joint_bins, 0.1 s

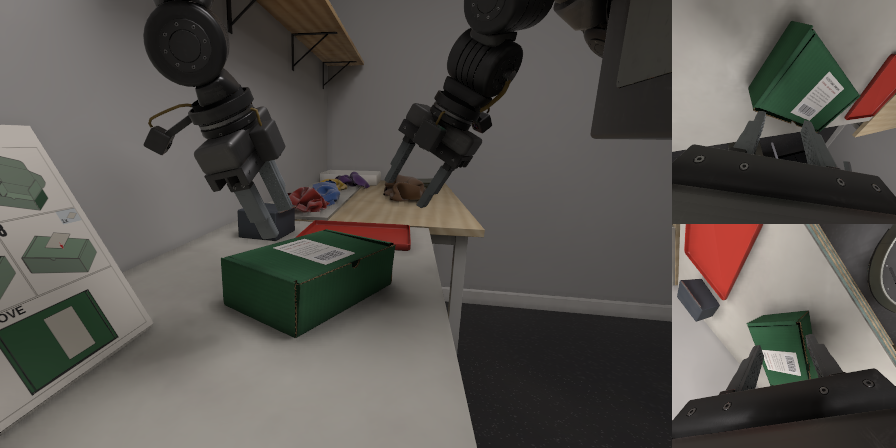R joints 125 -17 -134 144 -59 -21 171, 392 -144 978, 46 -20 -87, -80 34 -50, 60. L joints 90 17 -94 78 -69 23 -24, 544 44 959, -22 -41 -88, 6 -91 41, 50. Torso joints 756. Base. Camera 348 469 1052, 25 -94 -22, -96 -26 1

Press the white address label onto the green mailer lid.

128 128 128 128 128 128 127 139 128 128 128 127 128 129 127 117 128 128 128 128
